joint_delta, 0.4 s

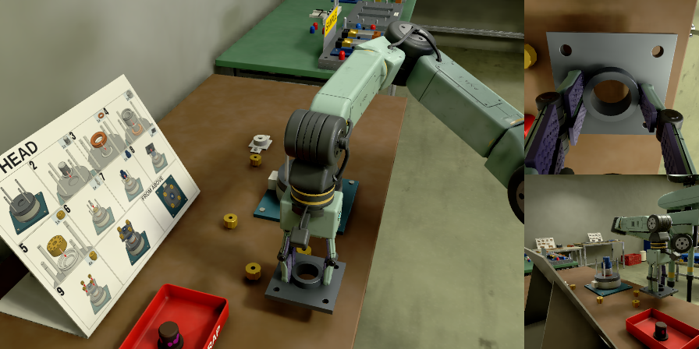R joints 44 107 -81 126 -71 87 -8, 575 138 73, 0 0 -100, -100 -1 0, 50. Torso joints 617. Base. Camera 451 714 643, 28 -79 -55, -95 -32 -1

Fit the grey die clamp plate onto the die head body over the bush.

R524523561476552540471489 B500500500
